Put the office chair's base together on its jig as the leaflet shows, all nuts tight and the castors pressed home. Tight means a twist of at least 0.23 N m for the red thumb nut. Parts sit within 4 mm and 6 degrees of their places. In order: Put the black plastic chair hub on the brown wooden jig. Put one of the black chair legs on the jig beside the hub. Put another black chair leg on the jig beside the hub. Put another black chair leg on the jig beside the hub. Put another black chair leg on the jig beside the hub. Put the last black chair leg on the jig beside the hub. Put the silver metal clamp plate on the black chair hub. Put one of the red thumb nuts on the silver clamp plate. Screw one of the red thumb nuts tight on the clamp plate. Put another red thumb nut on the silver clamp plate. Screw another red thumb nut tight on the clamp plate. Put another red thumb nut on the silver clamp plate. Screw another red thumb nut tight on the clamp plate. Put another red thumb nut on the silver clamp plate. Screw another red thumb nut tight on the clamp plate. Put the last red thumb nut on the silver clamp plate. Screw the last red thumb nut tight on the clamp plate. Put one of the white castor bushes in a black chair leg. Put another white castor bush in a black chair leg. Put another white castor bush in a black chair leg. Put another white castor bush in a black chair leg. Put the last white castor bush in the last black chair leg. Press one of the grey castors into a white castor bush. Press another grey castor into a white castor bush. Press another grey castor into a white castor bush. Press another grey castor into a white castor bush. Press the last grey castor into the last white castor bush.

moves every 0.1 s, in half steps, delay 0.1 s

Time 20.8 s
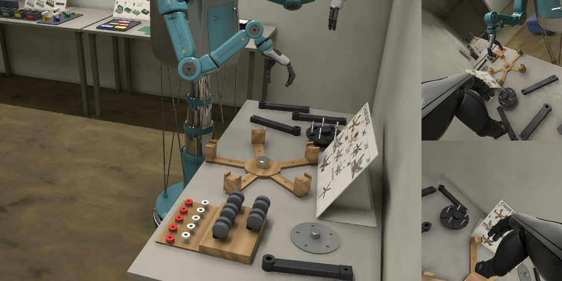C526 R568652691500600500595500468058t515510624i524583625m506583625e484643693 L636618781500600500533500594060t515490624i521416625m504415625e599602843

R500544500e504544499 L500544500e504546499
R500544500e502546500 L502544500e504546499
R500544500e502546500 L500544500e504546499
R500542500e504544499 L500542500e504544499
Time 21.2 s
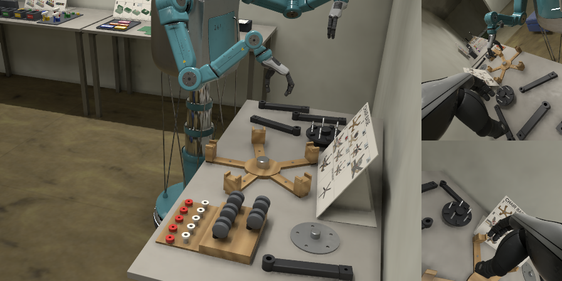C526 R568661691500600500595500468058t515510624i524583625m506583625e484652693 L636626781500600500533500594060t515490624i521416625m504415625e599611843

R500542500e504544497 L500540500e504544499
R500542500e504544497 L500542500e504544499
R500542500e504544497 L500542500e504544501
R500542500e504544499 L500544500e504544501
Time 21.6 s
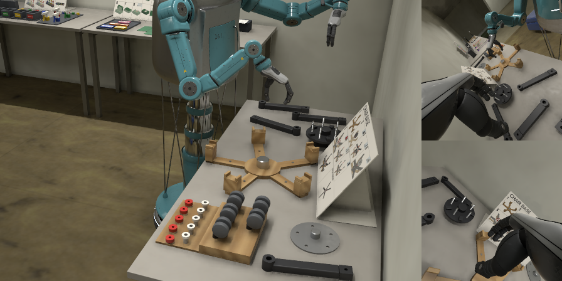C526 R568671691500600500595500468058t515510624i524583625m506583625e485662692 L636636781500600500533500594060t515490624i521416625m504415625e600621843

R500542500e504544499 L500544500e504544501
R500542500e504544499 L500542500e504544501
R500542500e504544497 L500540500e506544501
R500540500e506544497 L500540500e506544501
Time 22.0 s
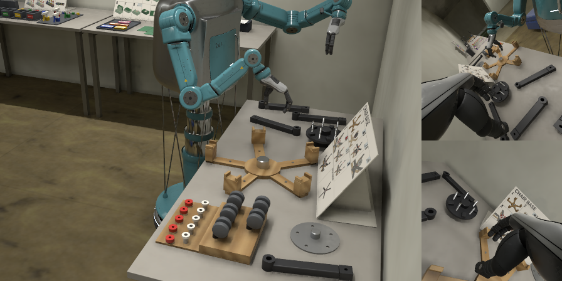C526 R568680691500600500595500468058t515510624i524583625m506583625e485672692 L636645781500600500533500594060t515490624i521416625m504415625e601631844

R500540500e506546497 L500542500e506544501
R500544500e506546499 L500544500e506546501
R500544500e506548499 L500542500e506546501
R500544500e506548499 L500544500e506546501
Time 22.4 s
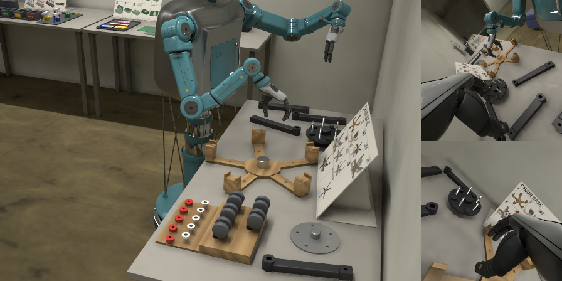C526 R568688691500600500595500468058t515510624i524583625m506583625e486681691 L636654781500600500533500594060t515490624i521416625m504415625e602640844

R500542500e506546497 L500542500e506546501
R500538500e507546497 L500538500e506544501
R500530500e513544495 L498530500e508540500
R500522500e512536498 L498522500e508532500
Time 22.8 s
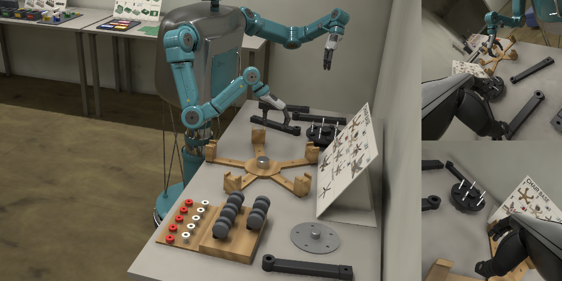C526 R568697691500600500595500468058t515510624i524583625m506583625e487692691 L636663781500600500533500594060t515490624i521416625m504415625e603650844

R500514500e506522499 L500516500e504520501
R500508500e502510500 Le500508502
Re498502500
L500502500
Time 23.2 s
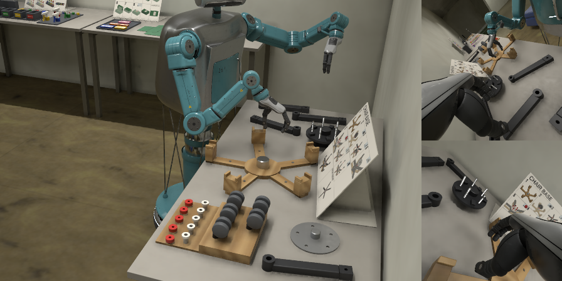C526 R568700691500600500595500468058t515510624i524583625m506583625e489697691 L636666781500600500533500594060t515490624i521416625m504415625e604655845

hold
hold
hold
R524496508500498500500e521488484
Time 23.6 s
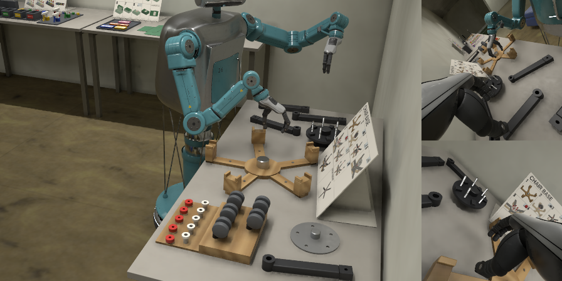C526 R568700691500600500595500468058t515510624i524583625m506583625e488697691 L636666781500600500533500594060t515490624i521416625m504415625e604655845

R552492518e547474467
R581488527500496500500e569458458
R596484533500494500500e582444460
R613478535502492500500e595428463
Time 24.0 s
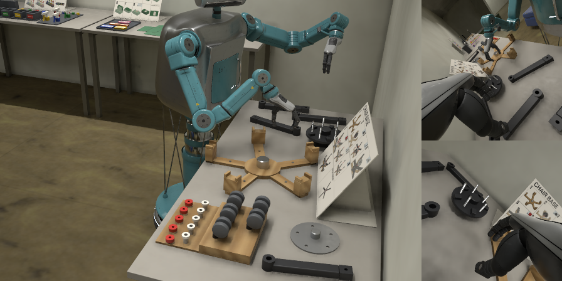C526 R580699695499600499595500470058t515510624i524583625m506583625e497692685 L636666781500600500533500594060t515490624i521416625m504415625e604655845

R621476538502492500500e603416474
R626472541502494498500e601422505
R622472542502494498500
R610476542502492498500e582434543
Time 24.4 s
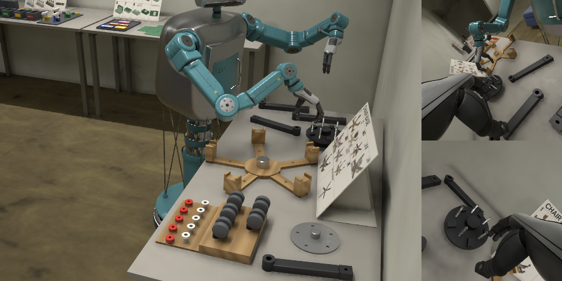C526 R602694702499600500597501474058t515510624i524583625m506583625e518676681 L636666781500600500533500594060t515490624i521416625m504415625e604655845

R595486537500492498500e567428530
R572504527e547440520
R548520519e527464515
R525518512502498498500e512486508
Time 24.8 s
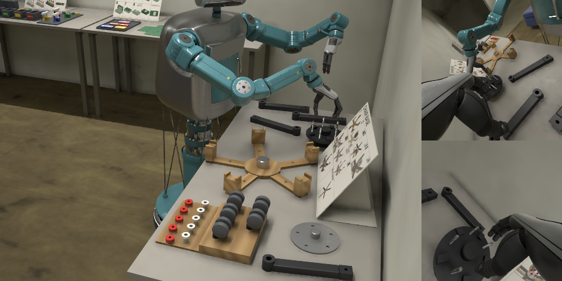C526 R623692710499600499598501478058t515510624i524583625m506583625e533661688 L636666781500600500533500594060t515490624i521416625m504415625e604655845

hold
hold
R500502502
hold
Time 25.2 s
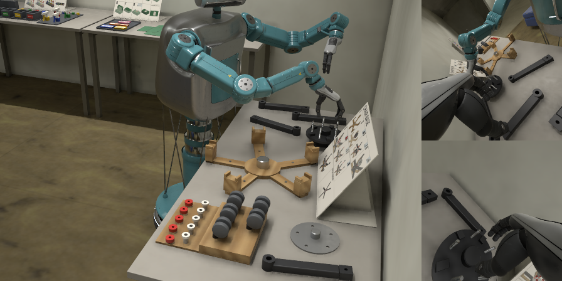C526 R625694710499600500598501479058t515510624i524583625m506583625e535659689 L635666781500600500533500594060t515490624i521416625m504415625e604655845

R500504502
R500524502e497500494
R499548504500500498500e496498489
R500562502e496498489
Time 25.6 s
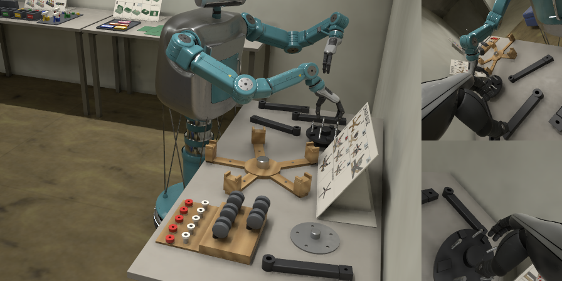C526 R626697711500600500598500479058t515510624i524583625m506583625e535659689 L635666781500600500533500594060t515490624i521416625m504415625e604655845

R500562502e498498492
R502554500e501496496
R502542498e502496498
R500524498e500498498
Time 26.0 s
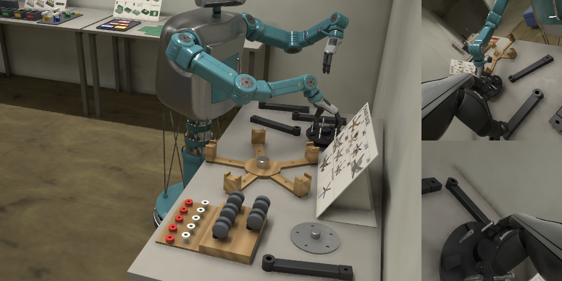C526 R626710711500600500598500479058t515510624i524583625m506583625e534659687 L636666781500600500533500594060t515490624i521416625m504415625e604655845

hold
hold
Rt500503500i500497500m500497500
Rt500505500i500495500m500495500
Ri500495500m500495500
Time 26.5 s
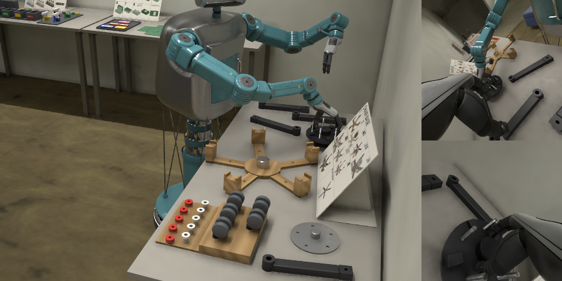C526 R626711711500600500598500479055t515512624i524582625m506581625e534658687 L636666781500600500533500594060t515490624i521416625m504415625e604655845

Rt500504500i500495500m500495500
Rt500504500i500495500m500495500
Rt500499500i500495500m500495500
Ri500495500m500495500
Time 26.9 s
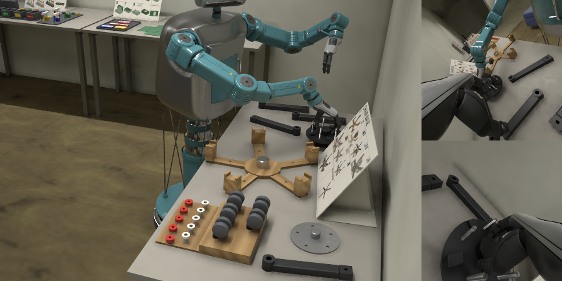C526 R626711711500600500598500479045t515515625i524575626m506575625e534658687 L635666781500600500533500594060t515490624i521416625m504415625e604655845

Rt500501500i500499500m500499500
Rt500511499i499496499m500496499
Rt501522496i499491498m500492497
Rt502528494i499487497m499488496
Rt502526494
Rt502527494i498486497m500486496
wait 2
R493476493t502527493e497484482
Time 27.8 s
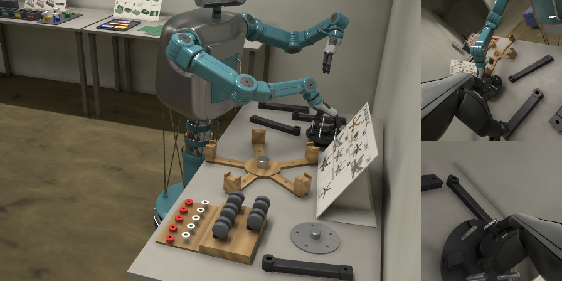C526 R626712711500600500598500479040t515517624i524572625m506572625e534658687 L636666781500600500533500594060t515490624i521416625m504415625e604655845

R481452485e490478461
R462438471e474480440
R440442454e457488425
R422452435e438492410
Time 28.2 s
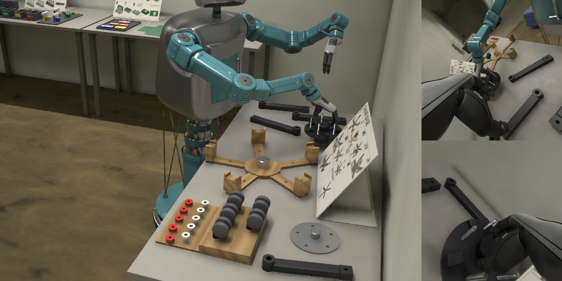C526 R621704708500600500598500479040t515517624i524572625m507573625e531656680 L636666781500600500533500594060t515490624i521416625m504415625e604655845

R410462426e421494407
R405470420e412494413
R403472421e406490422
R403476419e399488430
